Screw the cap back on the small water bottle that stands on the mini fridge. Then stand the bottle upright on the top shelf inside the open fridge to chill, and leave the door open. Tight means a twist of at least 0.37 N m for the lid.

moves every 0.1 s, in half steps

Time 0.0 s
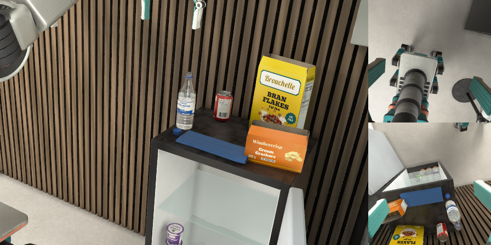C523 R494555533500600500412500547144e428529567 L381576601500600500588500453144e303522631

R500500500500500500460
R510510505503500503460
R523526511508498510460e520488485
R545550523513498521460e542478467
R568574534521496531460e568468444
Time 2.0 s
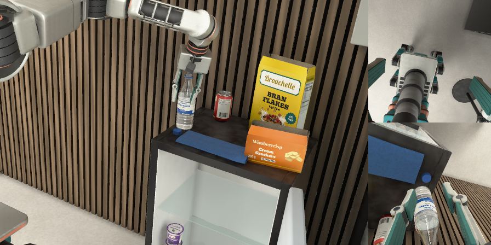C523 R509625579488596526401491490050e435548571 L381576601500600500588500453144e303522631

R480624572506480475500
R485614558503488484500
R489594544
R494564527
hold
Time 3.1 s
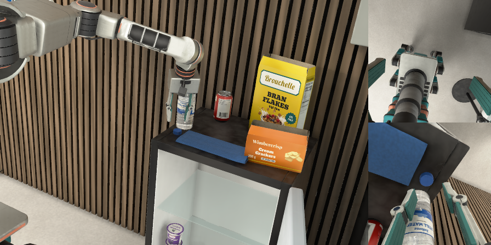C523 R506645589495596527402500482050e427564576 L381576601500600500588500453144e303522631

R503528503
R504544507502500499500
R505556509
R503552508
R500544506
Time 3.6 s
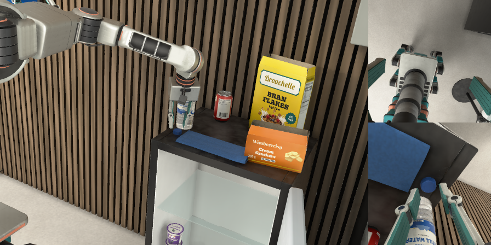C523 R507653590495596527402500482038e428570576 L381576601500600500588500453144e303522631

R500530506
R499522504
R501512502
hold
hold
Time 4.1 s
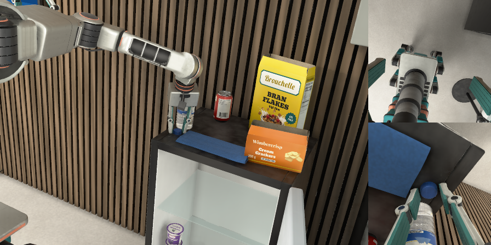C523 R507657591495596527402500482038e428573575 L381576601500600500588500453144e303522631

hold
R500500500500498500462
hold
hold
R500500500500500500500
hold
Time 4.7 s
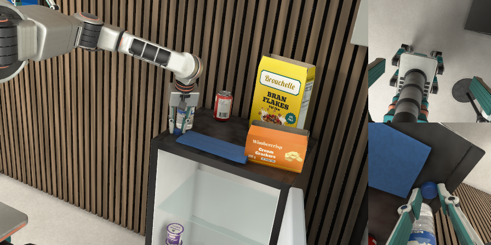C523 R507657591495596527402500481030e428573575 L381576601500600500588500453144e303522631

hold
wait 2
R503478497500492500500
R506450494500484500500
R511412488500472500500e522430491
R514382485500462500500
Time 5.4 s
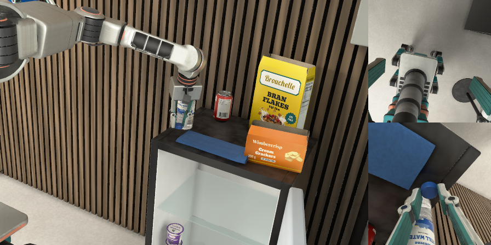C523 R507651590493596527403501475030e430569575 L381576601500600500588500453144e303522631

R517364482500454500500
R517358482498450501500
R518354479498450501500
R519352481498450501500
R518354486500450500500
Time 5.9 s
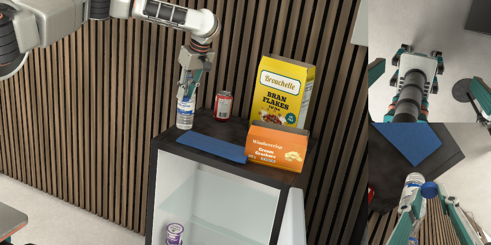C523 R511623587485596523417501445030e437549570 L381576601500600500588500453144e303522631

R517362494500452500500
R513382519500456500500
R509404547501462502500
R503430579500468500500
R502452601500474500500
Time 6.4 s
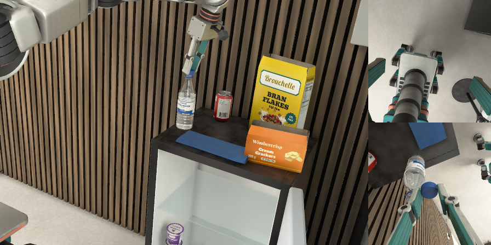C523 R513599594478596517438500421030e445538561 L381576601500600500588500453144e303522631

R498470595502482499500
R498484577502488499500
R499492547
hold
hold
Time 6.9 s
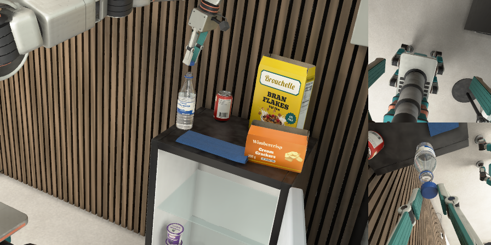C523 R513596606478596515444500417030e454543556 L381576601500600500588500453144e303522631

R499500504
hold
hold
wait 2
Re504514501
hold
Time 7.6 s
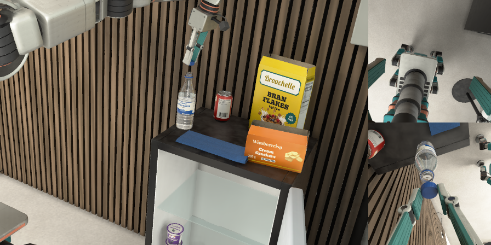C523 R513596606478596516444501417030e454543556 L381576601500600500588500453144e303522631

Re504526505
Re504526507
hold
R498500501501498502500e506526500
Re508528497
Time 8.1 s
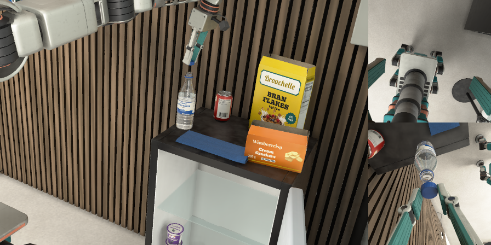C523 R513596606478596516444500417030e455548556 L381576601500600500588500453144e303522631

R500502500
Re508526497
Re506524498
Re506526498
hold
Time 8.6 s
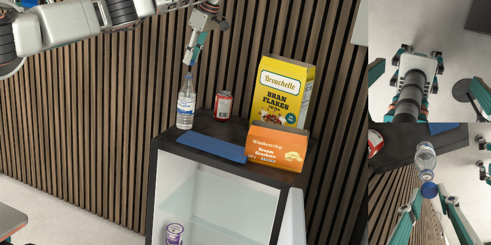C523 R513596606477596516444500417030e456553556 L381576601500600500588500453144e303522631

Re505516496
Le499504498
hold
hold
hold
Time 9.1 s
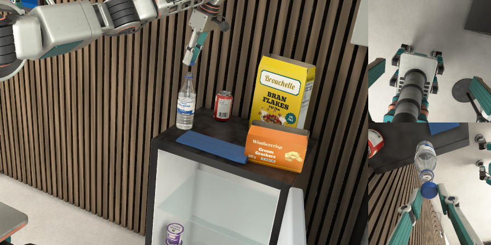C523 R513596606477596516444500417030e458555555 L381576601500600500588500453144e303522631

hold
R500508500
R501518502e490506509 Le498500501
R501532504e489510510
R501538504
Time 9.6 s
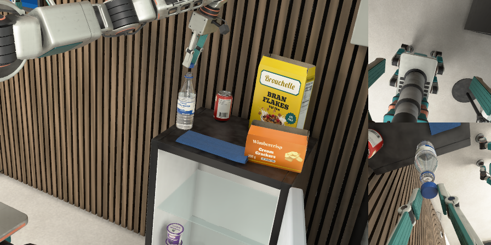C523 R513599606477596516444500417030e457556556 L381576601500600500588500453144e303522631

R501538504
R503534501
R501528502499500498500
R501522502
R498516501
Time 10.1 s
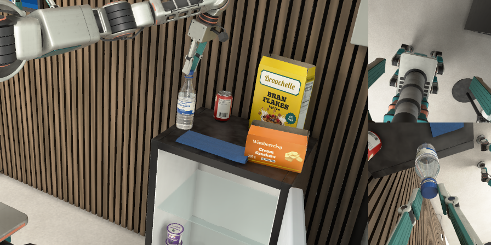C523 R513605607477596516444500417030e455560558 L381576601500600500588500453144e303522631

R500512500
hold
hold
hold
R500506500498508501500
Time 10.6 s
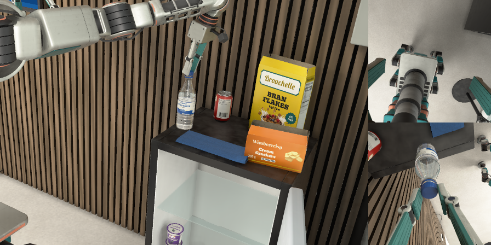C523 R514606607478596516444501417030e455560558 L381576601500600500588500453144e303522631

R500506500498516501500
R500506500500526500500
R500506500500534500500
R498506501500540500500e463516533
R498506501498542501500
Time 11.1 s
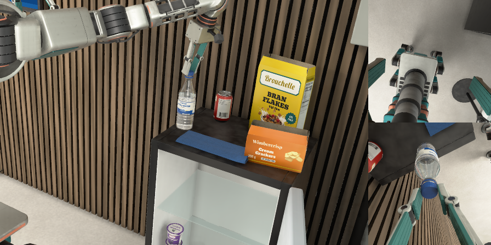C523 R514606606481596520429501430030e451563562 L381576601500600500588500453144e303522631

R498506501498542501500
R500506500498544501500
R500506500500544500500
R500506500500544500500e468514523
R498506501500544500500
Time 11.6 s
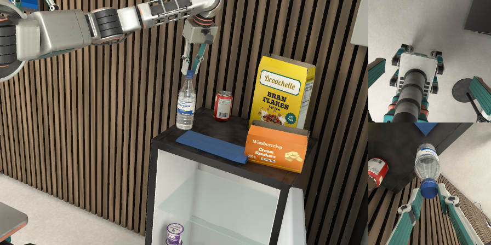C523 R514606606487596525413501451030e445566567 L381576601500600500588500453144e303522631

R499506503498544501500
R499506503498544501500e470514518
R501506502500544500500
R500506500500544500500
R500506500500542500500
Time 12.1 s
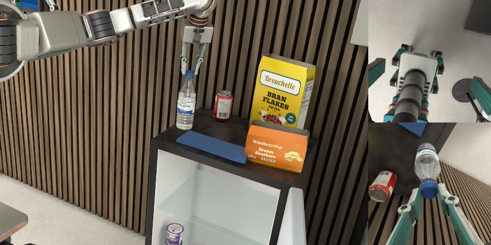C523 R513606606496596527402501482030e439569570 L381576601500600500588500453144e303522631

R501506502500536500500
R501506502500530500500
hold
hold
hold
